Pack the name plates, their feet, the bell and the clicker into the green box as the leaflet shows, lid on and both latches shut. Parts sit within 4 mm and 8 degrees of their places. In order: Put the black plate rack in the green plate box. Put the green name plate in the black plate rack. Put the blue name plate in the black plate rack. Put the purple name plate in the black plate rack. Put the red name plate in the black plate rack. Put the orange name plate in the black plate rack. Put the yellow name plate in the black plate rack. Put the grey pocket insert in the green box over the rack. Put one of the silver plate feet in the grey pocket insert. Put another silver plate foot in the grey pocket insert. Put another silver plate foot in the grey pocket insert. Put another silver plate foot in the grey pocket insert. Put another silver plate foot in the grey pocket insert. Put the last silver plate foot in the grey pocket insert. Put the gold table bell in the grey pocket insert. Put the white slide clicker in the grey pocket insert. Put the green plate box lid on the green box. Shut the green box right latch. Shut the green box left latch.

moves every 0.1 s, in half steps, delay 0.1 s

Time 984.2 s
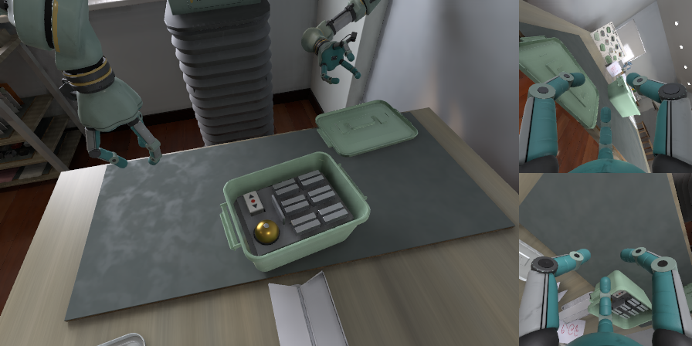C550 R436583341500600500582500557049t500467646i528516646m471516646e388522393 L560606443530500405500400500066t500541647i536480647m464480647e597567519

L503588491
L505592488
L504590486499500498500
L504580486
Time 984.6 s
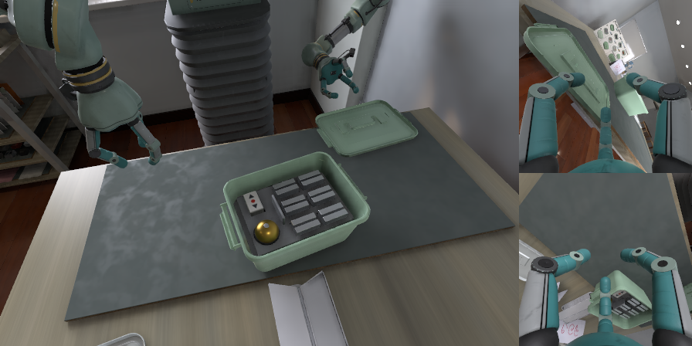C550 R436583341500600500582500557049t500467646i528516646m471516646e388522393 L561619441530500405500400500066t500541647i536480647m464480647e593575518

L504566484e480542483
L504546480
L506528473
L508512470
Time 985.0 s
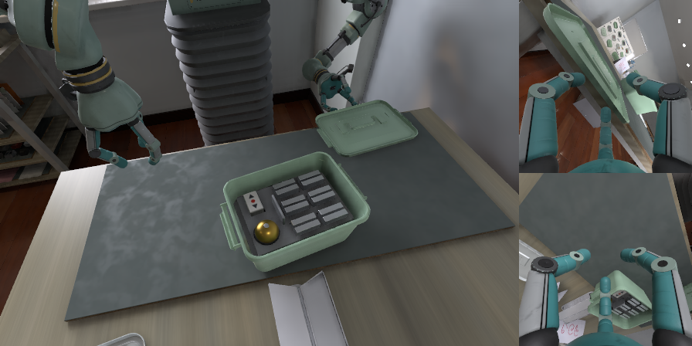C550 R436583341500600500582500557049t500467646i528516646m471516646e388522393 L562631438530499405499400501066t500541647i536480647m464480647e590583516

L509504468
L507500469
L509496468
L508496470
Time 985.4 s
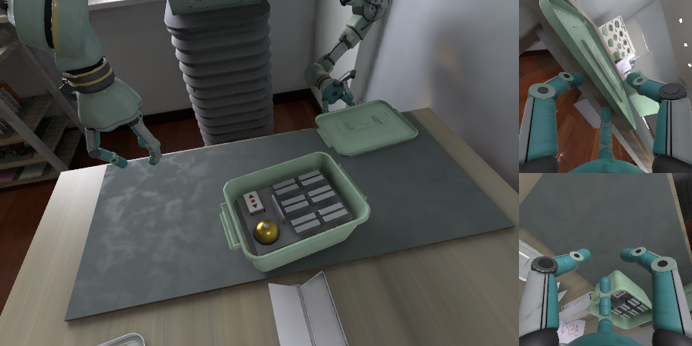C550 R436583341500600500582500557049t500467646i528516646m471516646e388522393 L564633433530499405499400500066t500541647i536480647m464480647e589584514

L507496475
L505496482
hold
hold
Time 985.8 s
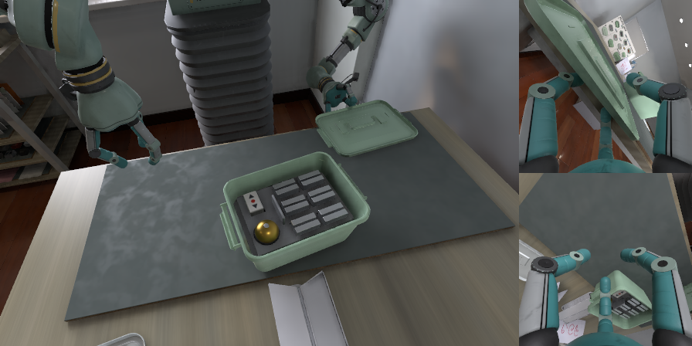C550 R436583341500600500582500557049t500467646i528516646m471516646e388522393 L565632429530500405499400500066t500541647i536480647m464480647e590584512

hold
hold
Lt500482500i488507500m513507500
Lt500483501
Lt500480499i488507500m513507500
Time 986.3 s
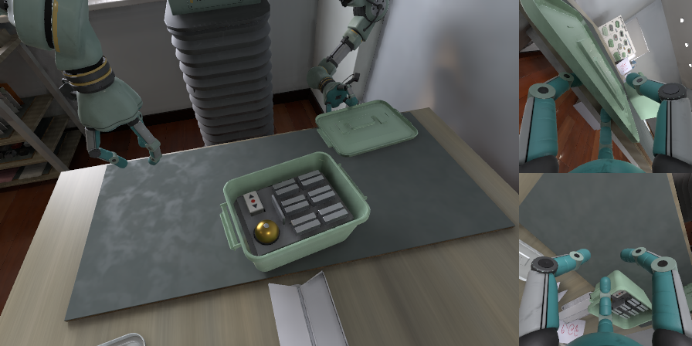C550 R436582341500600500582500557049t500467646i528516646m471516646e388522393 L565632428530500405499400500062t500538647i534480647m466481647e590584512

Lt500479495i491505499m508504499
Lt500478493
Lt500479493
Lt500482493
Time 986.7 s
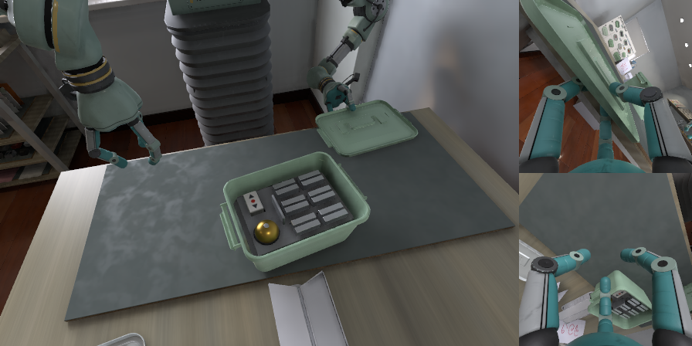C550 R436583341500600500582500557049t500467646i528516646m471516646e388522393 L565632428530500405499400500024t500511644i521488647m479488647e590584512

Lt500483492
Lt500481490i499503500m501502500
Lt500481489i499507499m502506500
Lt500480487i499512498m502510499
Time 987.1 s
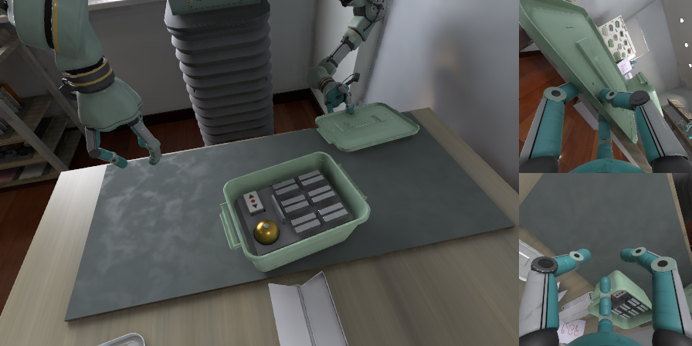C550 R436583341500600500582500557049t500467646i528516646m471516646e388522393 L565632428530500405500400500019t500498641i520484647m480485647e590584512

Lt500480485i499518497m503514498
Lt500480482i497519496m504518496
Li494521494m505520494
L498496501
